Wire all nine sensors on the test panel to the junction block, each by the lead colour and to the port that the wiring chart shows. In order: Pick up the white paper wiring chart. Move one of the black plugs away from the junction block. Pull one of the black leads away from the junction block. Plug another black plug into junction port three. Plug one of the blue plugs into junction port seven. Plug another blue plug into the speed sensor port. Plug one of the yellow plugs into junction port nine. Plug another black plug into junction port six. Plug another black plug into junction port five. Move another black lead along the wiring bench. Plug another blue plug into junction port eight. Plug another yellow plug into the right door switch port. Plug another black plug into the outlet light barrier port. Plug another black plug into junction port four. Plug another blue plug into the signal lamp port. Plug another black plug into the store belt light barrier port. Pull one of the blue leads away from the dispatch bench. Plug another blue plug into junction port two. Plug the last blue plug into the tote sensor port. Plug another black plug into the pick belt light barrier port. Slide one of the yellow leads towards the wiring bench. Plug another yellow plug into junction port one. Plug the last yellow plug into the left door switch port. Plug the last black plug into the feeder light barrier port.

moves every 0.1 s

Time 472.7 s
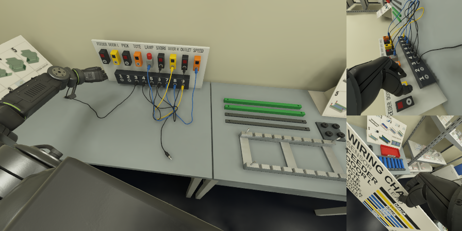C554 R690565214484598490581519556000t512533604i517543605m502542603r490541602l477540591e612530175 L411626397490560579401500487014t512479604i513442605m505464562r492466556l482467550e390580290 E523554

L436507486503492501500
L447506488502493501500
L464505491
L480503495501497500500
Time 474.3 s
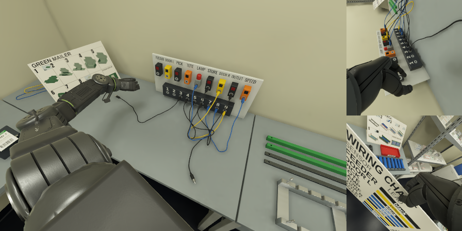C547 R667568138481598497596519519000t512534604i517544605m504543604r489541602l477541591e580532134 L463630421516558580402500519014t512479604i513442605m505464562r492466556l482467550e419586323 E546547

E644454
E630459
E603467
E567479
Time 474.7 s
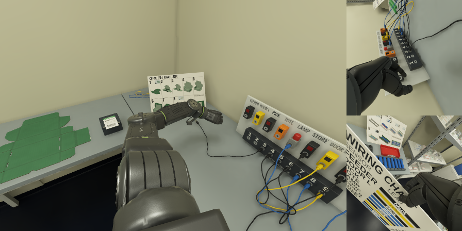C536 R591572061482598508591519464000t512534604i517544605m504543604r489542602l477541591e515536104 L572634409556558559427500569014t512479604i513442605m505464562r492466556l482467550e481589350 E579537

hold
hold
hold
hold
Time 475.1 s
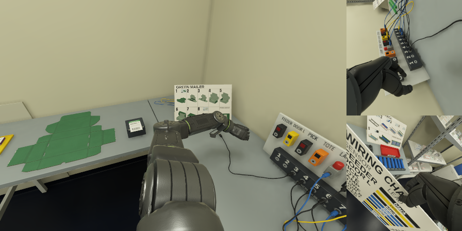C534 R570572051483598510586519453000t512534604i517544605m504543604r489542602l477541591e500537103 L593635399563558552436500577014t512479604i513442605m505464562r492466556l482467550e496590351 E586534

hold
Rm500495498
hold
R499495501e501495501 L493500501498497502500e493491503
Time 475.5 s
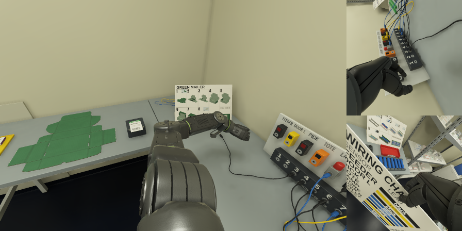C534 R570572051483598510586519453000t512534604i517543605m504543605r489542602l477541591e500537103 L593635399563558552436500577014t512479604i513442605m505464562r492466556l482467550e496590351 E586534

R499490501e502492502 L483500503496493504500e485484505
R498484501e503488504 L469501505492486508500
R498480501e504485505 L457502507488481510500
R498478501e506483506 L448502507486476511500e464467504
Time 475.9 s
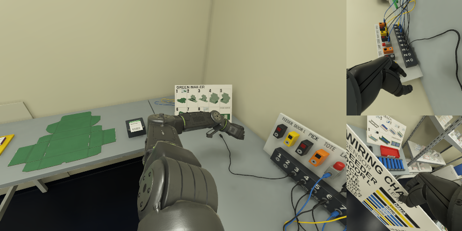C534 R570569051483598510586519453000t512534604i517543605m504543605r489542602l477541591e501533104 L584636401551566555426500568014t512479604i513442605m505464562r492466556l482467550e489583353 E586534

R498478500e506481506 L443502507486474510500e460474499
R499479500e507481507 L438503508488471508500e457483492
R499479500e507481508 L435503509491470505500e455489486
R499478501e508481508 L433503510495469503500e452499480
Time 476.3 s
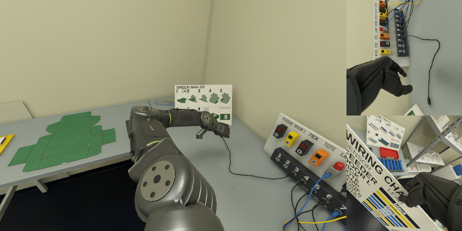C534 R570562051483598510586519453000t512534604i517544605m504543605r489542602l477541591e503527106 L564637403526578556409500541014t512479604i513442605m505464562r492466556l482467550e475576351 E586534

R499478501e508484507 L432504510499469501500e451514471
R499478501e509486507 L432504510504469500500e453539458
R499478501e509486507 L433506509508469499500e460556447
R499478501e509487507 L435507509512469500500e471564441
